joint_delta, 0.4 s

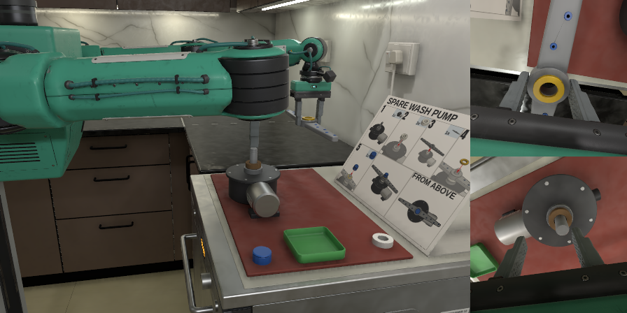R joints 94 21 -88 96 -86 93 -89, 566 -20 176, 0 0 -100, 26 97 0, 62. L joints 92 13 -85 49 -92 96 -56, 779 120 183, 0 0 -100, -100 4 0, 53. Torso joints 630. Base. Camera 299 -899 425, 23 92 -31, 97 -24 1

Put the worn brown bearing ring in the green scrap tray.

R492468496472490491503500 L500500500500500500501490 B500500500
